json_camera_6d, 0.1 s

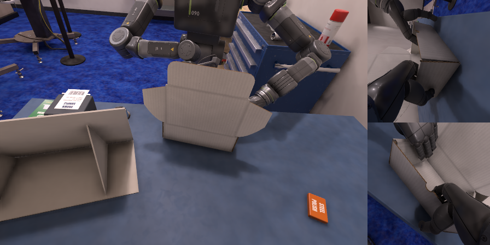R 36 -48 758, -8 69 72, 14 72 -68, 57, tips 15 11 124, 21 83 125, 4 83 125, -13 84 122, -27 85 109. L 174 30 661, -26 96 7, 96 27 -3, 16, tips 15 -36 122, 21 -67 125, 4 -65 125, -12 -64 121, -28 -63 110. Base. Camera 503, 8 -72 -69
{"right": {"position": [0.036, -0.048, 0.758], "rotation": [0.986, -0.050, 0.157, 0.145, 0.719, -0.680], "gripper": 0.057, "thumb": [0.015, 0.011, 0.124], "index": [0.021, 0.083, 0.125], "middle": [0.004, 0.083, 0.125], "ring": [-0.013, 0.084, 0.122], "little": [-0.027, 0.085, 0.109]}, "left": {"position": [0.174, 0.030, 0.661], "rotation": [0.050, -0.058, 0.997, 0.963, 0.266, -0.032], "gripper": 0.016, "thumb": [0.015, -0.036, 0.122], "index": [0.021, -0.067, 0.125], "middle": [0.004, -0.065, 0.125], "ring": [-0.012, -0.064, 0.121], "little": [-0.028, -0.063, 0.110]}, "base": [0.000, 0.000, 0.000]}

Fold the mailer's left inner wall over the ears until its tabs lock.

{"right": {"position": [0.033, -0.043, 0.767], "rotation": [0.986, -0.047, 0.158, 0.140, 0.741, -0.657], "gripper": 0.057, "thumb": [0.015, 0.011, 0.124], "index": [0.020, 0.080, 0.125], "middle": [0.004, 0.084, 0.127], "ring": [-0.013, 0.085, 0.122], "little": [-0.027, 0.086, 0.109]}, "left": {"position": [0.177, 0.032, 0.659], "rotation": [0.041, -0.061, 0.997, 0.965, 0.262, -0.024], "gripper": 0.001, "thumb": [0.020, -0.065, 0.108], "index": [0.021, -0.048, 0.119], "middle": [0.004, -0.052, 0.119], "ring": [-0.012, -0.060, 0.120], "little": [-0.028, -0.063, 0.110]}, "base": [0.000, 0.000, 0.000]}
